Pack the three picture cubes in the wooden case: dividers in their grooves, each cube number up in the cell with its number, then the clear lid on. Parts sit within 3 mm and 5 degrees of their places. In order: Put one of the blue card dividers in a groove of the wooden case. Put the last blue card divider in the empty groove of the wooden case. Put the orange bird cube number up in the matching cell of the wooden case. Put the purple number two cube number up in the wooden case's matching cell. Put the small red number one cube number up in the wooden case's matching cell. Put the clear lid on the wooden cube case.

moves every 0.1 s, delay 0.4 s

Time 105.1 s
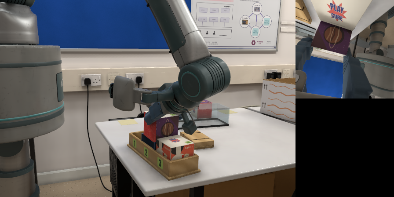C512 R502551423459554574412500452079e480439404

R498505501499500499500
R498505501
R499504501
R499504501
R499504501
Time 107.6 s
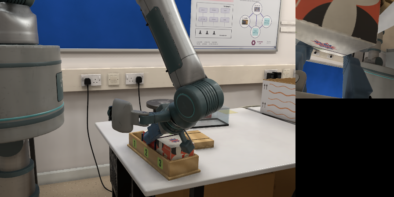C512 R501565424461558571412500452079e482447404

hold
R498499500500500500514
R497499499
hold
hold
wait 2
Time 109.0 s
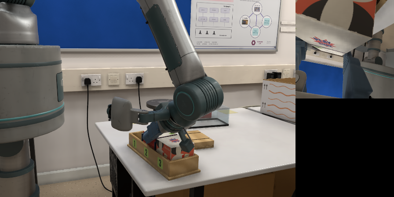C512 R501563423461559571412499452090e482446404

R520494545500492495500
R516498541502498493500
R511501534504506490500
R508502529505512488500
R507503527504516486500
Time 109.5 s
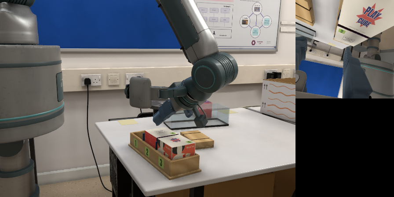C512 R509553434454561565419502441090e485438413

R508503527502517486500
R508503528499517487500
R509502528495516487500
R510501527491514487500
R511501526488511488500
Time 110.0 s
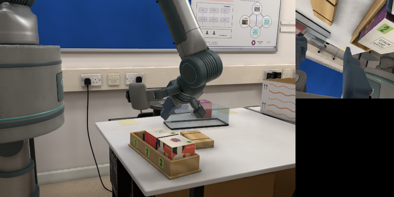C512 R515554450477564573413521455090e486431420

R511501525485509489500
R511501524483507490500
R510500522481504492500
R510500521480502493500
R510498520479501494500
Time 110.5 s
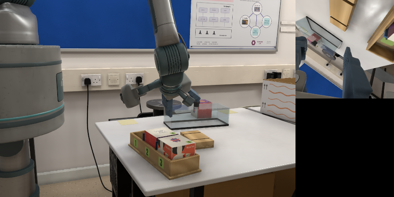C512 R521556464509574566411536472090e485419428

R509498520479500495500
R510497521479500496500
R509497521480500497500
R507497517484500498500
R505497512489500499500
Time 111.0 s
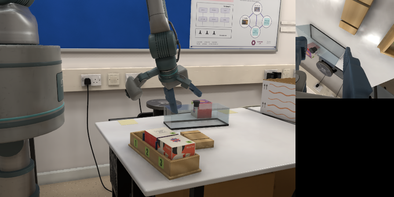C512 R527557475523590537414536464090e484408450

R504497509492500499500
R501498509493500499500
R501499509492501499500
R504498512489501497500
R508498519485502496500
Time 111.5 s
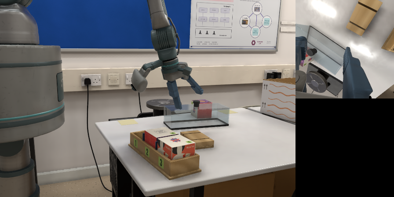C512 R531556483525596511415528455090e481405469

R511497525482503495500
R511497530480505497500
R510496532481508500500
R509495535484511504500
R509495537489513507500
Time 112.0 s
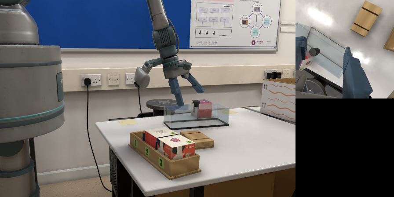C512 R534555490529595492415522452090e479406481

R508496537495514511500
R507496536501513512500
R508496535505512513500
R510498537507508509500
R515502542508503504500
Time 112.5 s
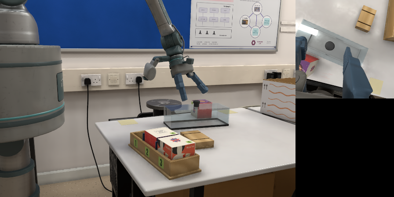C512 R540554508519591462407504464090e476418502

R518506546507499498500
R520510546506497494500
R517512537505496493500
R511511523504497495500
R506507509
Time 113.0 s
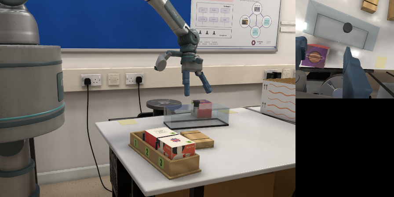C512 R546553529499595469403491477090e479435507

R502503501
hold
hold
hold
hold
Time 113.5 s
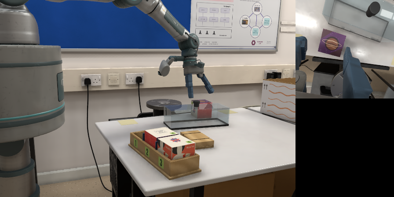C512 R552559542506596474404499473090e479449512

hold
R500499497
hold
hold
R499498498
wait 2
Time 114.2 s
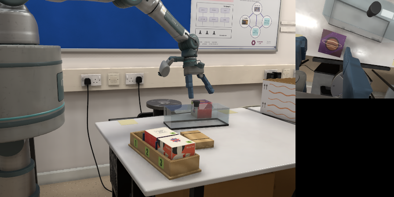C512 R552559542507597475404500473090e479449512

R499504497500500499500
R500511495
R501518494500501500500
R503520494
R503516495
R503509497
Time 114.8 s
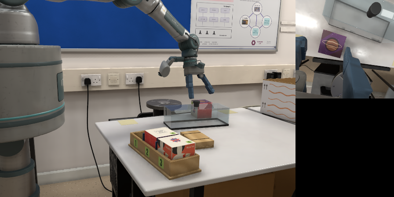C512 R552560542507597475404500473090e479449512

R501503499501500499500
hold
R499498499
R499498499500500500460
hold
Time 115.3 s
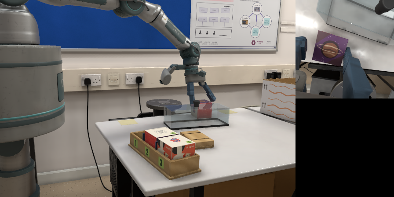C512 R554568540507596475403500474090e480459511

hold
hold
R499498498
hold
hold
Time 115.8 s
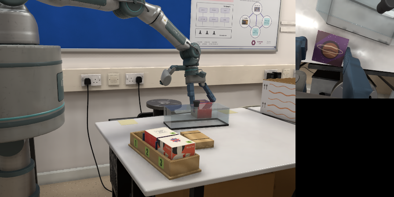C512 R554569540507597475403500474084e480459511

hold
R498492499500501499500
R498485499501502499500
R496472498503506498500
R492462496504512498500
R486454494505516498500
R480454491506518499500
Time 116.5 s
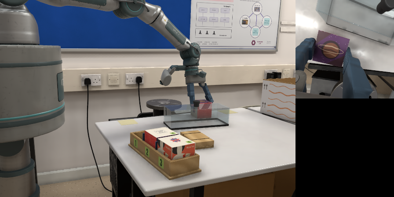C512 R554568540507597475403500474074e480458511

R474458486505519499500
R470463483504520500500
R466470480503520501500
R465475479503520502500
R463481477503520502500
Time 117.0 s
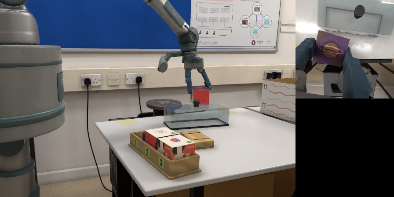C512 R549551538507598480400506495074e478433509

R463486476502521502500
R463492475502521502500
R465496476501520502500
R466501477501520502500
R467505477500520503500
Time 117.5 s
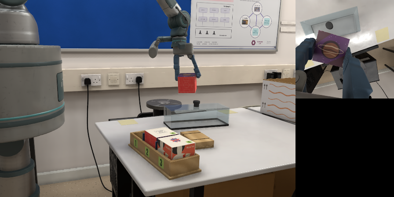C512 R533536529501599486405505530074e471408502

R468511478500520503500
R470515479499520503500
R472519481498520502500
R474524482498519502500
R477532484498516503500
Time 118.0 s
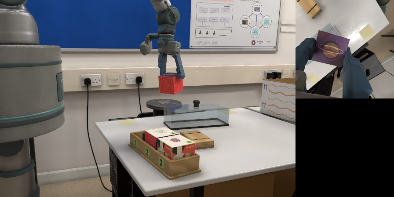C512 R515536518493599489422502563074e467397496

R481538485498512505500
R486543489497507505500
R489543492497503505500
R493535496
R497524498
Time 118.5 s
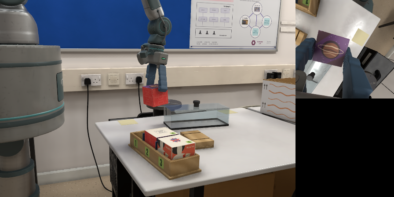C512 R502547508485598490447501585074e470400494

R499513499
R499506499500500500500
R500501499
hold
hold
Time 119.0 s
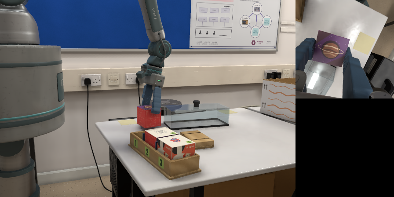C512 R497567505477597487453500588074e478416497

hold
hold
R499499500
R499499501
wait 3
R499499500500500500515
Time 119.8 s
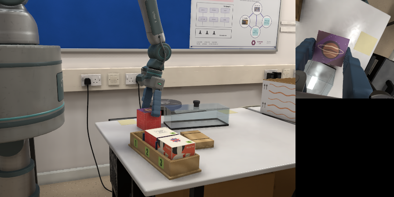C512 R497569505477597487453500588074e479418497

R499499501
hold
hold
hold
hold
hold
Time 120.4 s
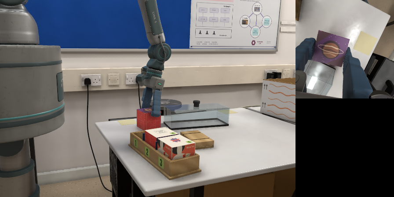C512 R497569506477597487453500588079e479418497

R499491500
R500483501
R502475503500502498500
R503474504499505495500
R503481504498510492500
R504490504497513490500
R504497504497515489500
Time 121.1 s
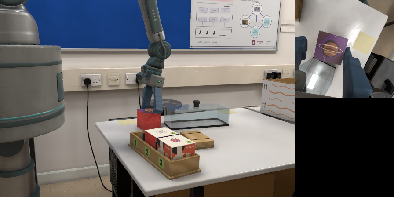C512 R497566506477597487453500588089e478416497

R505498504496516487500
R504499504496516487500
R504498504496516487500
R504498503497516487500
R504498502497516487500
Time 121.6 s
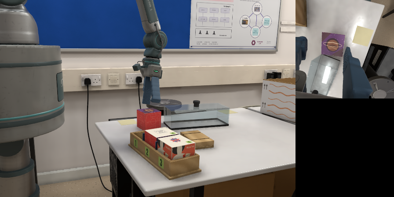C512 R499558508489598487470509595089e473408498

R504498502496516487500
R504498501496516487500
R504498501496516486500
R503498500496516486500
R503497501496516487500
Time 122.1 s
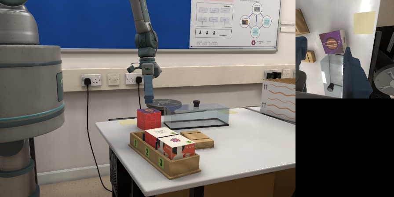C512 R502558510506598481501519598089e469406504

R504496500497516487500
R504496500497516487500
R502497498496516487500
R502497498496516487500
R502496498496516487500
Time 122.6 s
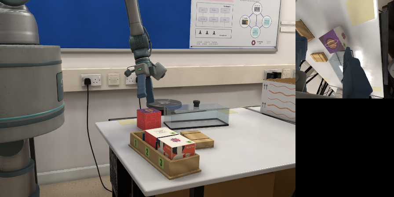C512 R504558511521593470533522592089e465408511

R502495498496516487500
R501496498496516487500
R501496498496515487500
R500497497496515487500
R500499496496515488500
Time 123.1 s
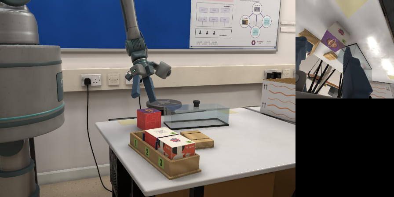C512 R506556511530585457562517577089e462412517

R500501496497513489500
R500503497498509492500
R500503498498505496500
R500502498
R500500499500500499500
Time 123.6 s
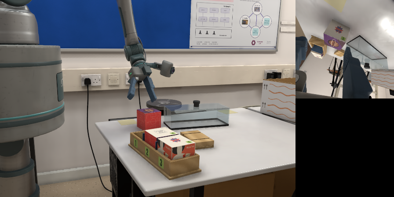C512 R506555510534574442583505556089e460418523

hold
hold
R501505497
R502513495
R502521493501501501500
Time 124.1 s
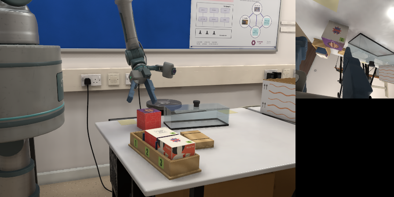C512 R507557510534570437588500548089e461423525

R501524493
R501524493
R500521493
R499514495
R498507496
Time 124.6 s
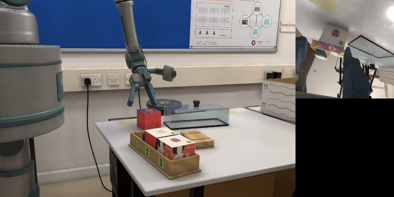C512 R507562508534570438588500548089e462427525

R499502498
hold
hold
R499499499500500500460
hold
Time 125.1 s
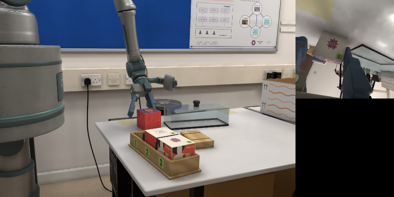C512 R508571506533571438588500547089e465435526

hold
hold
hold
hold
R500494499501500500500
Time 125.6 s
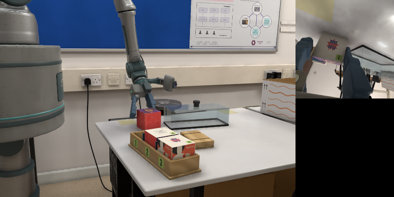C512 R507572506533571438588500547079e465435526

R500488498502500501500
R500480497506500503500
R499475494511500506500
R500473489515500508500
R500473484517500509500
R500476480518500510500
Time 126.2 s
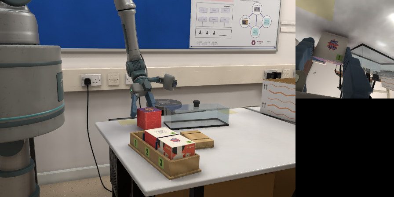C512 R508570506533572439588500547077e465433525

R500478478518500510500
R499481476517501510500
R499482476517501510500
R499485477516500509500
R500488478514500508500
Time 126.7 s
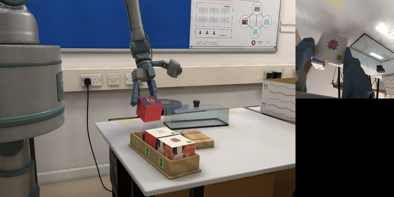C512 R508558500523588459588499548077e468410509

R500491480512500507500
R500491482511500506500
R500492482511500506500
R499493481512500507500
R500493479514500508500
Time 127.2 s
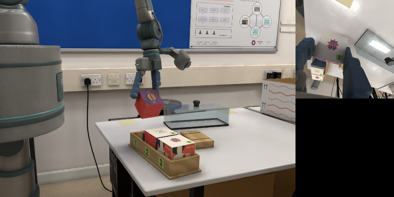C512 R508550489508599486588500547077e471397486

R500492477515499508500
R501492474517499508500
R500492473518500509500
R500493472519500509500
R500494471518500510500
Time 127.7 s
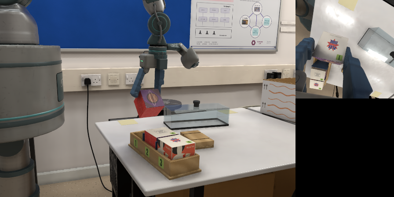C512 R508546479496600506588501547077e474394469

R500496471518500510500
R499497471517500510500
R499499472517500509500
R499502474516500509500
R499508480514500507500
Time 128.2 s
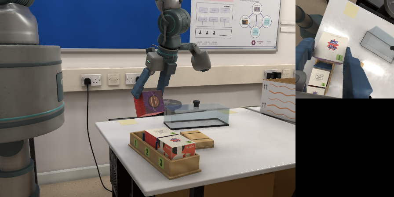C512 R509543465481591536588500547077e478399446

R500512486510500505500
R499511494
R499508499
R499504501
hold
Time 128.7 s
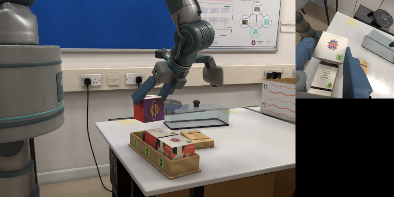C512 R509544451468573560588500547077e483415427

hold
hold
hold
hold
hold
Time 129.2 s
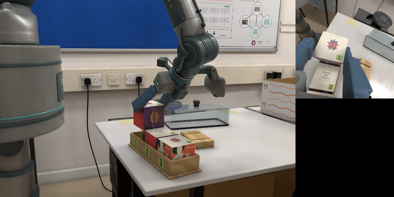C512 R509548449466570563588500547077e485421424

R498498501
hold
hold
R499499501
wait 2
R499500502
R499502502
R499504502
R499504501
R499504500
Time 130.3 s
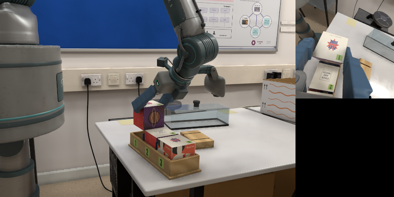C512 R509548450466570563588500547077e485421424

R499503500
R499503499
R499503499
R499504499
R499504500
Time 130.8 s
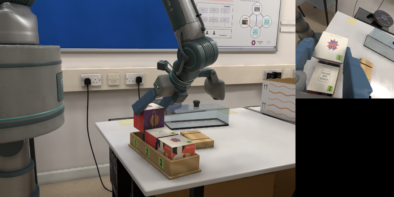C512 R509551450466570563588500547077e485423424

R499504500
R499504501500500500500
R499505501
R499505501
R499505501
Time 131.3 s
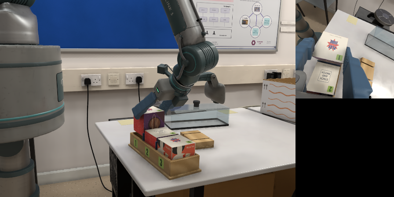C512 R509553449466570563588500547077e486425424

R499504501
R499504501
R499504500
R498505500
R498505501
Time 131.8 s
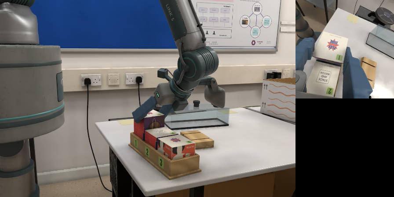C512 R509556450466570563588500547077e487428424

R499504501
R499504501
R499504500
R499505500
R499504500
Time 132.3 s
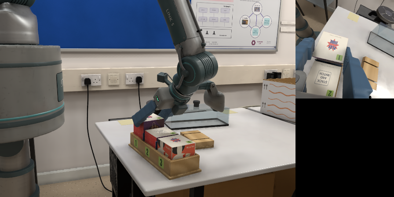C512 R509559450466570563588500547077e487430423

R498504501
R499504501
R499505501
R499505501
R499504500
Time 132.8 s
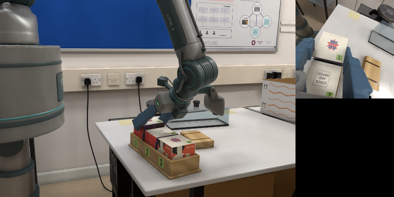C512 R509562449466570563588500547077e488433423

R499504500
R498504500
R499498501
R498498501
hold
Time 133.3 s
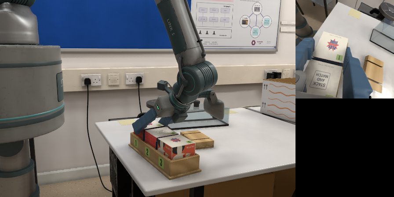C512 R509565450466570563588500547077e489436423

hold
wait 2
R500499501500500500514
hold
R500499501
hold
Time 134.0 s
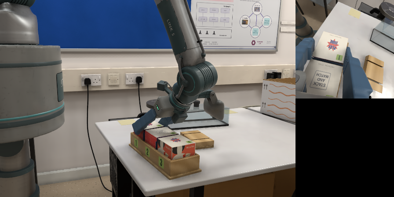C512 R509565450466570563588500547077e489436423

R499498501
hold
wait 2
R500493499
R503485497
R507475499499501499500
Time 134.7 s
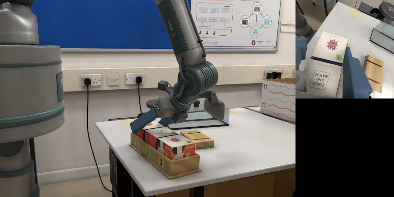C512 R510565450466570563588500547090e489436423

R512470504496501498460
R518473518492502497460
R523479531489503496460
R527486541487504495474
R528490543486504494500
R528492545485504494500
